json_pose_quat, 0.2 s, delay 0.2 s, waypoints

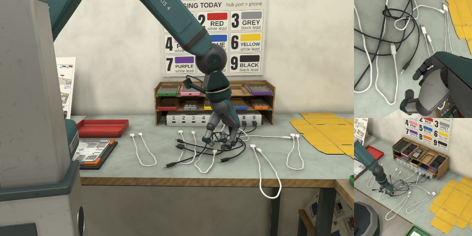R 43 -467 874, -22 37 -90, 28 -86 -42, 15, tips 17 26 106, 17 68 108, 6 44 74. Base. Camera -654 -263 1178, 95 -14 -29, -15 -99 -3
{"arm": {"position": [0.043, -0.467, 0.874], "rotation": [0.205, -0.962, -0.163, 0.081], "gripper": 0.015, "thumb": [0.017, 0.026, 0.106], "index": [0.017, 0.068, 0.108], "middle": [0.006, 0.044, 0.074]}, "base": [0.000, 0.000, 0.000]}

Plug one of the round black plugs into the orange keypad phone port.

{"arm": {"position": [0.050, -0.477, 0.878], "rotation": [0.257, -0.912, -0.297, 0.117], "gripper": 0.014}, "base": [0.000, 0.000, 0.001]}
